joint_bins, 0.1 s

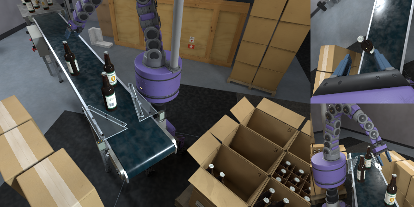R joints 36 4 5 28 -44 7 -114, 454 -393 1310, 39 -49 -78, -90 -38 -21, 68. Torso joints 253. Base. Camera 693 988 1875, -41 -60 -69, -83 56 0

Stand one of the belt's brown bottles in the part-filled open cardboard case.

130 130 130 127 120 127 116 184 128 128 128 128
